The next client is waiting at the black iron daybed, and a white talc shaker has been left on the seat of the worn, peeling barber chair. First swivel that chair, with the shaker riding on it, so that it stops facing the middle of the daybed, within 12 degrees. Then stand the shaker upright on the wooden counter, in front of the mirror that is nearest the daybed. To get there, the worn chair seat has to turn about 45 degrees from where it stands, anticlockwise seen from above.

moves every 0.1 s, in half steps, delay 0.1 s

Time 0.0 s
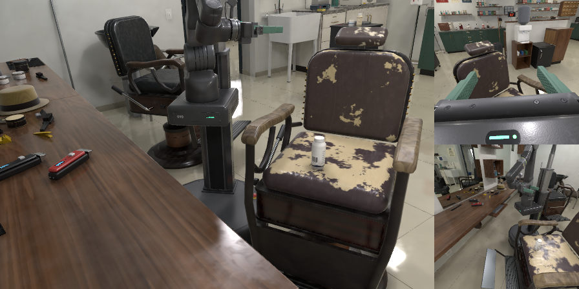C523 R549530563595507531531495405110e484452603

hold
R500502500502502502500
R502508500506508504500
R506516500512516505500
R510524499517522509500
R512530501521526513500
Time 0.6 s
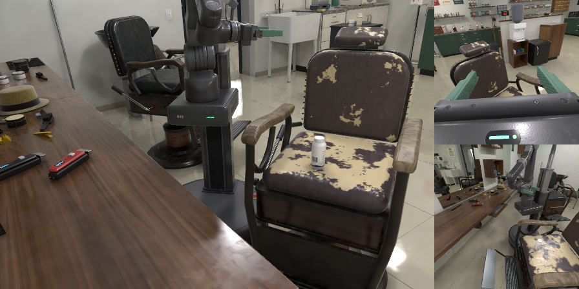C523 R550533563597508524524502403110e484452604

R512532501523528513500
R510534501523528513500
R510534501523526513500
R510534501525526513500
R508536502525526513500
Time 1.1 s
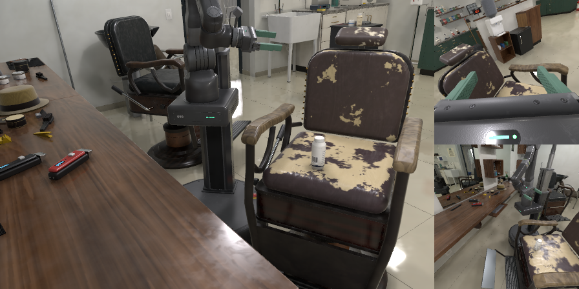C523 R553542563599517502498524403110e483451610

R508540504525526515500
R506540506525526515500
R506540508525526513500
R504542508525526513500
R503542510525526515500
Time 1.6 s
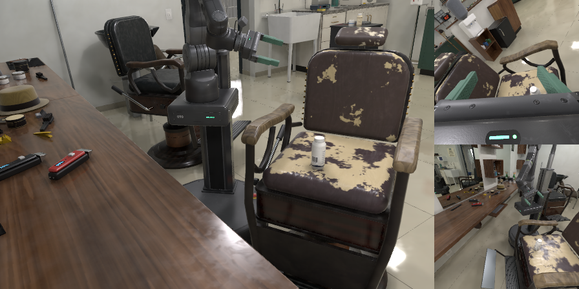C523 R556552564594530484472544415110e482451614

R501542510525524515500
R499544512525524515500
R499544512525526515500
R497544516525526515500
R493544518523526517500
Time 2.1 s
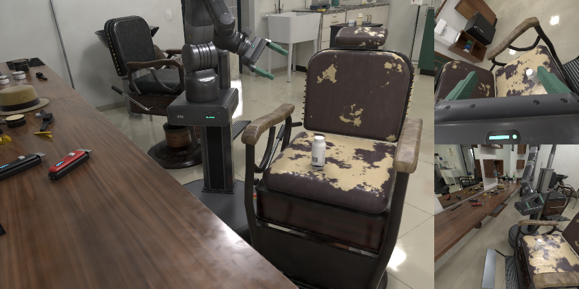C523 R556564567583547472447556436110e482451617

R491544521523526517500
R487542523523526517500
R485542523521526517500
R483542523519526517500
R481544523519528519500
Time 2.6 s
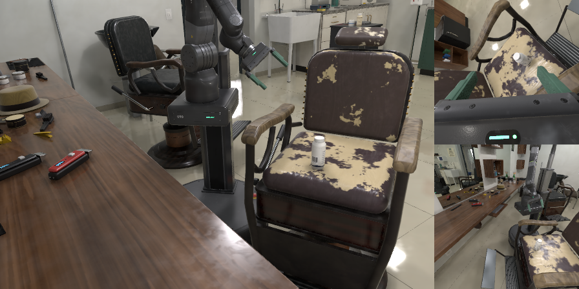C523 R553576573567566465426556464110e482451617

R481544521517528521500
R483544519515528521500
R483544517515526521500
R483544515513526523500
R485542513511528523500
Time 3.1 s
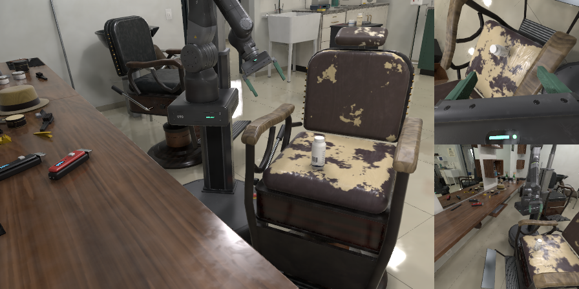C523 R548587578543582462410544492110e488451613

R484542509509528524500
R484542507507528524500
R484540505505530524500
R486536503503530524500
R486536501501530524500
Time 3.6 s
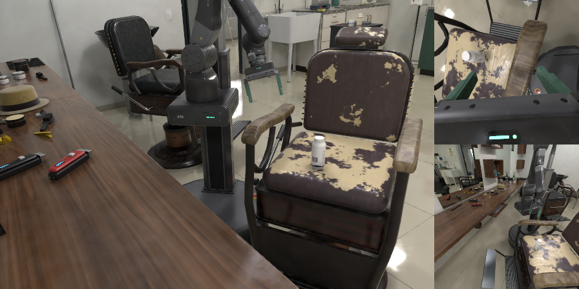C523 R544598580513591460405523520110e505455607

R488534499499530524500
R488532499499528524500
R488530497499528522500
R490524497497524518500
R492516498497516512500
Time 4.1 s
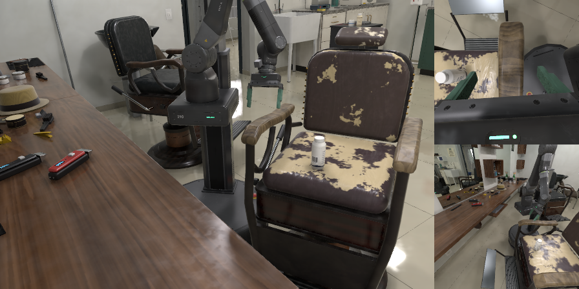C523 R542607580483590460411503545110e525462601

R494508500498508506500
hold
hold
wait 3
R498498498
hold
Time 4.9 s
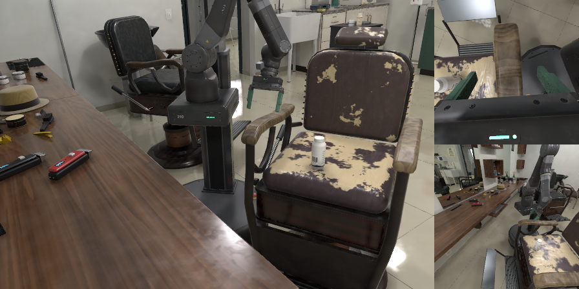C523 R541608580477589460413500550110e531465600

hold
R496502498
R492518492
R487540483
R483562477
R481572475
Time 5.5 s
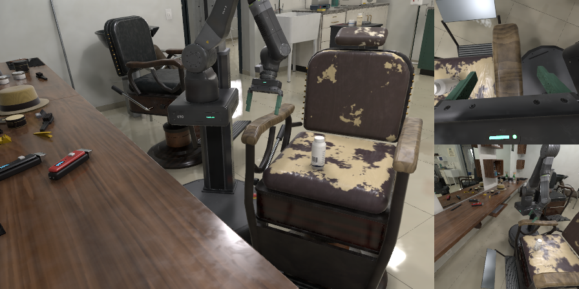C523 R540611579477589460413500550110e535468597

R483568479
R489558487
R494540492
R496524496
R496510498
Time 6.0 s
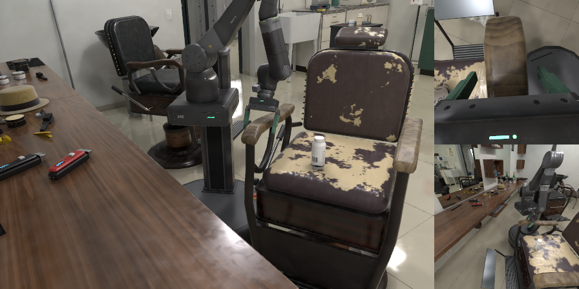C523 R536629573477589460413500550110e550483587

hold
hold
R500500500500500500460
R500500500500502500460
R498498500500500500460
